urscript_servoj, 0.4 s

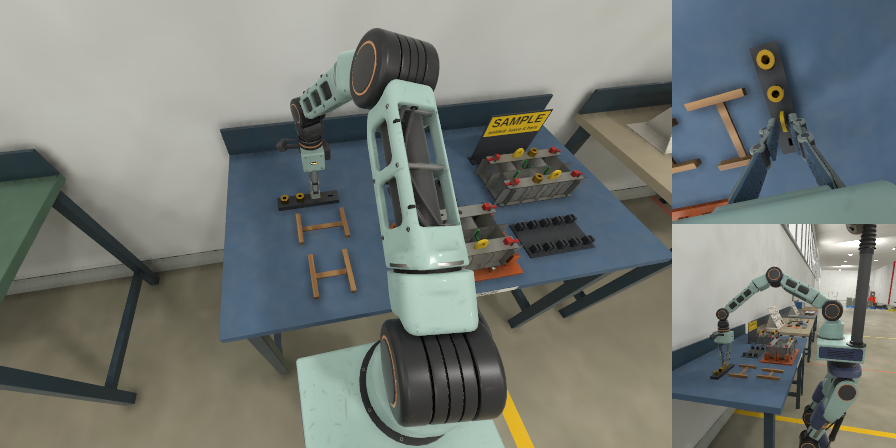R joints 7 58 21 77 -24 50 -68, 622 63 55, 0 0 -100, 100 -1 0, 20. Torso joints 401. Base. Camera -8 121 728, 58 -12 -81, -20 -98 0
servoj([0.1231, 1.0124, 0.3751, 1.3460, -0.4180, 0.8650, -1.1925])
rq_move(218)
set_torso([0.401])
set_base([0.000, 0.000, 0.0000])

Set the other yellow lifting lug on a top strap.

servoj([0.1187, 1.0309, 0.3682, 1.3452, -0.4249, 0.8434, -1.1900])
rq_move(219)
set_base([0.000, 0.000, -0.0001])
